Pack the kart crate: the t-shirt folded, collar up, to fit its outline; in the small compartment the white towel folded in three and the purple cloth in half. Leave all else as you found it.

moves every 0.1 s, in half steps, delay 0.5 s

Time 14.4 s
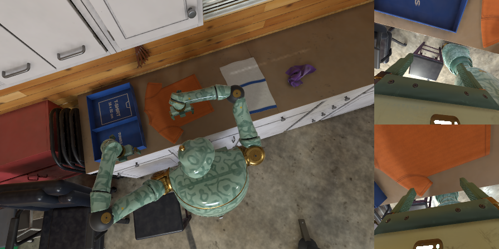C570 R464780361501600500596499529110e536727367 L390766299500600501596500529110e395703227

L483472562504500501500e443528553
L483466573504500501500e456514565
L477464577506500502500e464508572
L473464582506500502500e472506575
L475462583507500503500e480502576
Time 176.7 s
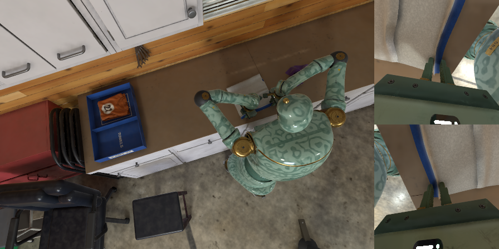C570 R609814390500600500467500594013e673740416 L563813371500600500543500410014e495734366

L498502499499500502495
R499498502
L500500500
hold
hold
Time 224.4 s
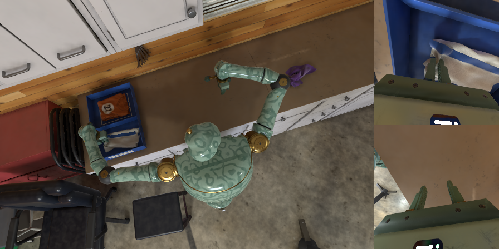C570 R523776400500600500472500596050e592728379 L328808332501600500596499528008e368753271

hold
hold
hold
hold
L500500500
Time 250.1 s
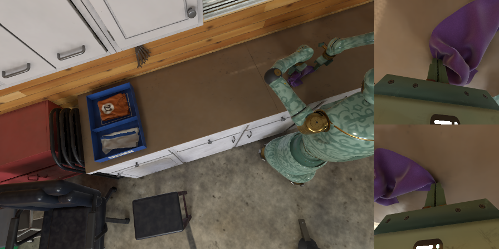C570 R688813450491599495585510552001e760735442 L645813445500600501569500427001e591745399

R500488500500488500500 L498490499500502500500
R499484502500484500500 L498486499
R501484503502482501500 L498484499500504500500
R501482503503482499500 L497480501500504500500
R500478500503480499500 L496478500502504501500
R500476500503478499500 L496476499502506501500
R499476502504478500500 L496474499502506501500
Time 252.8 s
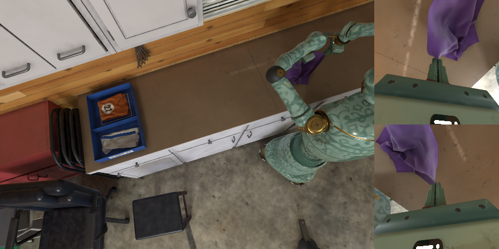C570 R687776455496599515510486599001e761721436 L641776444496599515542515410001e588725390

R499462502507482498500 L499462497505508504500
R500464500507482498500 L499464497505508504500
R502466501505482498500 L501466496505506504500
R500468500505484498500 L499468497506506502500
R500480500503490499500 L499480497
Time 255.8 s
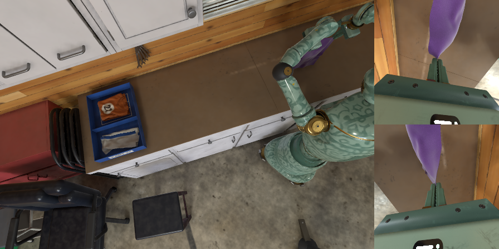C570 R690754466492597524473475593001e762718434 L640754452493597524527525407001e594717390

R506496513 L502496511
hold
hold
hold
hold
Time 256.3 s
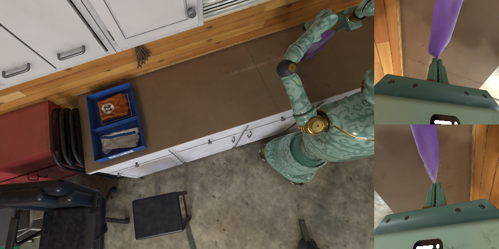C570 R694752475492597524473475593001e761720435 L641752460493597524527525407001e600718394

hold
L501496498
hold
hold
hold
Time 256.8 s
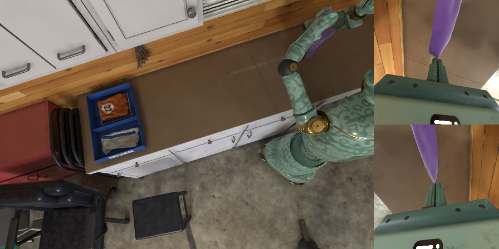C570 R694752477492597524473474593001e761720436 L641752461493597525527526407001e600718394

hold
hold
B500502500
B500506500
B500511500
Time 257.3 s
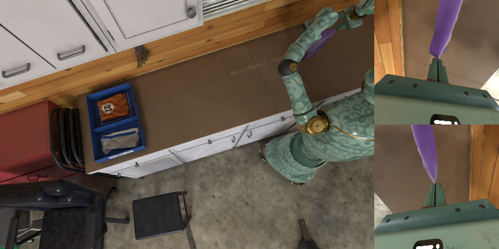C570 R694752477492597524473474593001e761720436 L641752461493597525527526407001e600718394

B500517500
B500523500
B500528500
B500533500
B500537500
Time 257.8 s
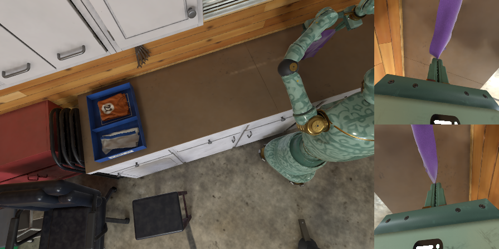C570 R693752476492597524473474593001e759720435 L640752461493597525527526407001e598718393

B500542500
B499547500
B499551500
B500555500
B500558500
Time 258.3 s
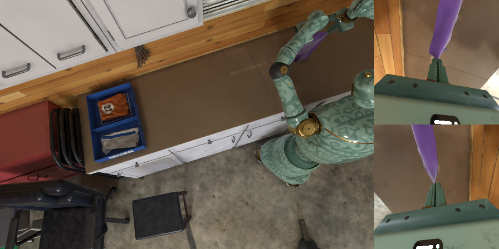C570 R679752472492597524473474593001e745720431 L626752457493597525527526407001e584718389

B500561500
B500564500
B500567500
B499569500
B499570500
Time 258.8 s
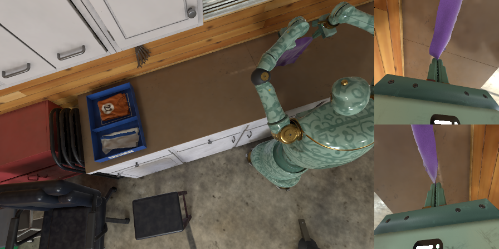C570 R655752465492597524473474593001e719720423 L601752449493597525527526407001e558718381

B500571500
B500572500
L500500500 B500572500
B500572500
B500571500
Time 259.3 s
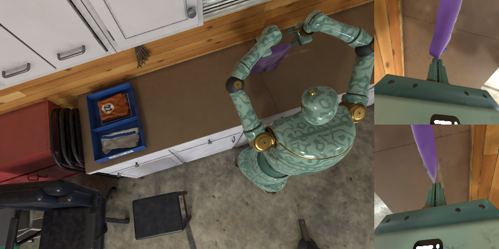C570 R622752455492597524473474593001e686720413 L569752439493597525527526407001e525718371

B499570500
B499569500
R501498498 B500568500
B500565500
B500562500
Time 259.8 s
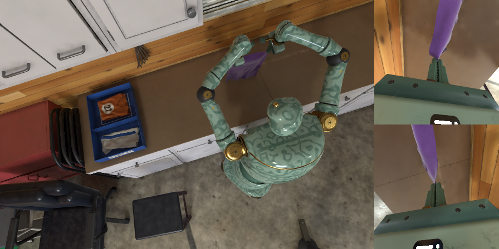C570 R586752444492597524473474593001e650720402 L533752429493597525527526407001e489718360

B500559500
B500556500
B499553500
B499549500
B500544500
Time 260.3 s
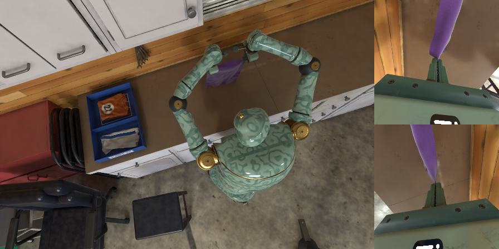C570 R552752434493597524473475593001e617720392 L499752419493597525527526407001e456718350

B500539500
L502500501499500502500 B500534500
B500530500
B500525500
L503498499 B500519500
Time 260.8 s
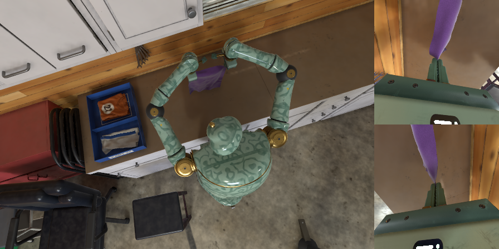C570 R526752426493597524473474593001e591720384 L473752410493597525527526407001e430718343

B500513500
B500508500
hold
hold
hold
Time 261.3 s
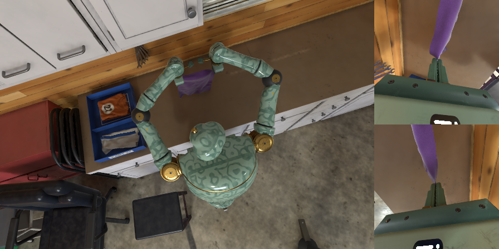C570 R511752421493597524473474593001e577720380 L457752406493597525527526407001e417718339

hold
hold
hold
hold
R498498510 L496498509
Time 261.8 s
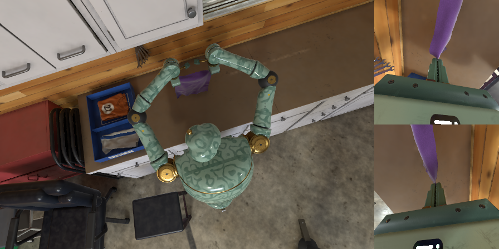C570 R508752421492597524473474593001e575720380 L455752405493597525527526407001e415718338

R495498519502500501500 L493498519502500501500
R491498529 L489500528
R490498532504500500500 L489498534504500501500
R490498537 L488498536
R491498535504500501500 L489498534504500501500
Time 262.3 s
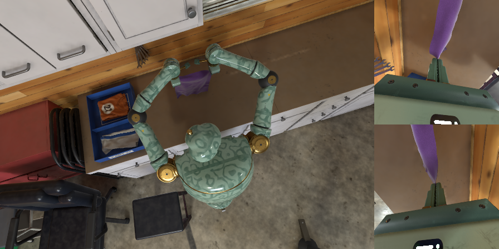C570 R508752421492597524473474593001e575720380 L455752405493597525527526407001e415718338

R492496531504500501500 L488498532
R495498524 L493498523504500500500
R501504503 L499504502503500499500
R505512481 L506512479500500500500
R511514466498500499500 L509516465
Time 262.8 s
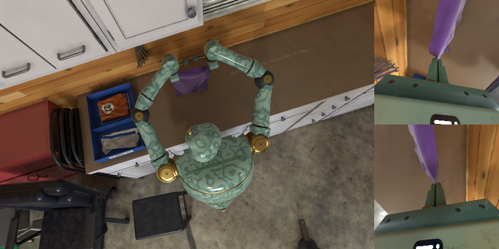C570 R506752429493596526473473592001e569722382 L452752414492596526527527408001e420721342

R512516462 L510518461498500499500
R513520460496500499500 L511520459494500498500
R512524457494500498500 L513524456
R513524454494500500500 L513524454494500498500
R515524450492498499500 L515526450493500497500
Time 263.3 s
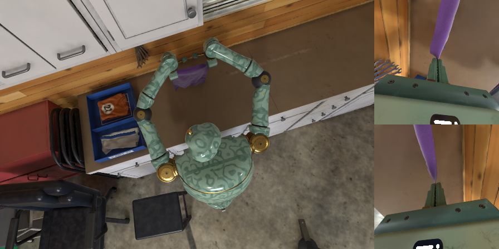C570 R506753431492596528473471592001e571723382 L452753415492596527527528408001e418722342

R515528448493498497500 L515528448493500497500
R516530446493500497500 L516530446492500499500
R518532442491500496500 L517530444490502498500
R518532441491500496500 L518532441491502496500
R518534442491500496500 L516534440491500496500
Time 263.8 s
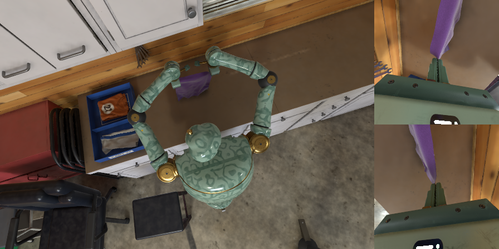C570 R509759420493597524473475593001e579724381 L455759404493597524528525407001e411722338

R516534442490500498500 L516536440491500496500
R518536441490500498500 L518536441491500496500
R518538441491500496500 L518536441491500496500
R518538442491500496500 L518536442490500498500
R517536444491500496500 L515538444490500498500
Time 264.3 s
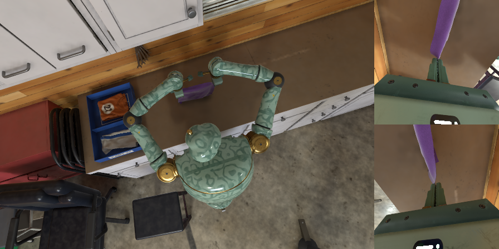C570 R513768406495598518472482594001e586725380 L459768390495598517527518406001e406723335

R515536448493500497500 L514538447491500496500
R514536452492498499500 L515536450493500497500
R513534454492498499500 L513534454493500497500
R514532456493500497500 L514532456493500497500
R512532462494500498500 L513530460493500497500
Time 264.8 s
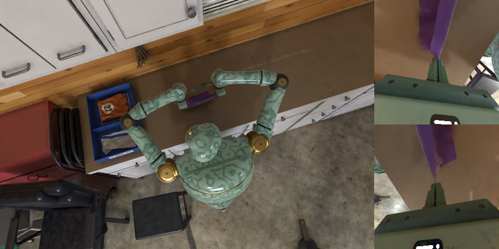C570 R518777391497599510472490596001e591727379 L463777375497599510528510405001e402724334

R509530465494500498500 L510530463
R510528468494500498500 L508528467496500499500
R509524471 L509524471496500499500
R505516481 L505514481496500499500
R503506493498500499500
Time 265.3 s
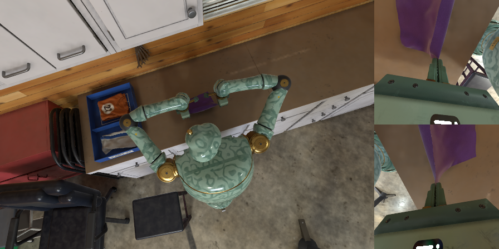C570 R521787379499600504472496596001e594730379 L467787363499600504528504404001e401727334

hold
R500498500
hold
hold
R495494507 L497496507
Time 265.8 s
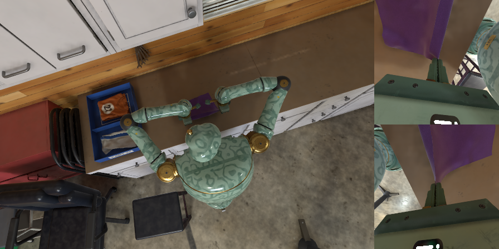C570 R523793372500600501472499596001e594733379 L469793356500600501528500404001e400729335

R492490514 L495494513498500499500
R490490520497500501500 L491492518
R490492522 L491492518
R488492521496500499500 L490494520497500501500
R487492523 L490496522
R486496525496500499500 L489498524498500499500
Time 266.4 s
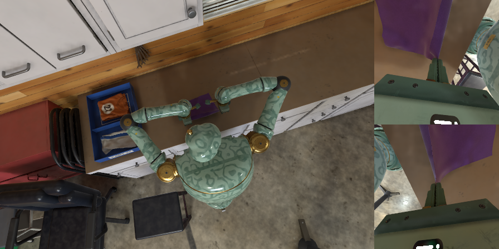C570 R523792373500600500472500596001e594732379 L468792357500600500528500404001e400730335

R487498527 L488498525498500499500
R487498529496500499500 L488498525498500499500
R484500530496500499500 L487500527498500499500
R483506532494500498500 L485506529496500499500
R483510534493500497500 L483510532496500499500
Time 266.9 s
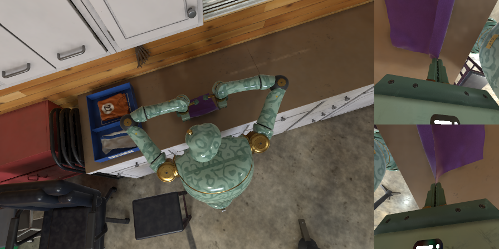C570 R520790379501600498472503596001e591732381 L466791363500600498528498404001e400730335

R482514536492500499500 L485514533496500499500
R482518536492500499500 L485518533496500499500
R484520537493500497500 L486522531496500499500
R485522535491500496500 L486522531
R486522531493500497500 L487522527
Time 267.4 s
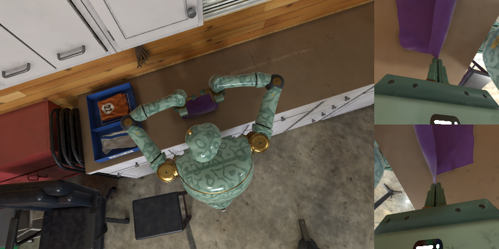C570 R516791388502600493472508596001e585734383 L462792370502600495528495404001e400733336

R487522527494500498500 L489520524500500500500
R489522524494500498500 L490520520
R489524524494500498500 L490520520
R490524522494500498500 L491520518
R491524518496500500500 L494520517
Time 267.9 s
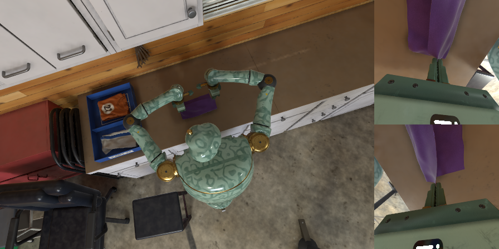C570 R511796397505599484472517595001e577739387 L458797379503600492528491404001e401739339

R492522516496500500500 L494520515
R492522514496500499500 L495520513
R493522512496500499500 L496520511
R496520511 L496518509
R498512506 L499510504
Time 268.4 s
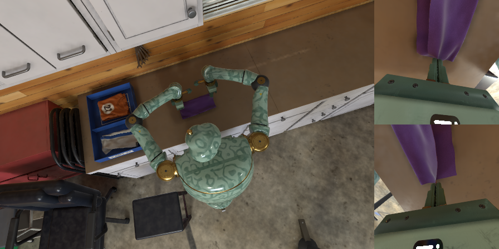C570 R508802404507597478472523593001e571744389 L456802384503600492528491404001e402743341

R499504502500500500500
hold
hold
R500502500498500499500 L500502500502500501500
R498504499496500499500 L498504499
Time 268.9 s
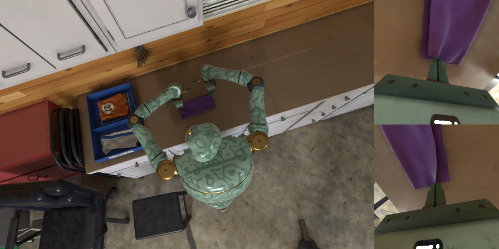C570 R507808408507597475473526593001e567748389 L455808388503600492528491404001e402747342

R497506501494500498500 L498508499504500501500
R497506503493500497500 L498510499506500502500
R497508503493500497500 L498512499506500502500
R496508500493500497500 L496512499506500502500
R496510500492500499500 L496512499506500502500
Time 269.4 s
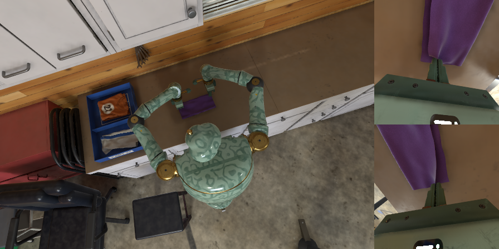C570 R507809408507596475473527592001e566748390 L455808388502600493528492404001e402747341

R496508500492500499500 L496510499
R497506503494500498500 L498508499504500500500
R499504504496500499511 L497506501504500500512
R498500506 L498504506
R496494509498500499514 L496504509501500503506
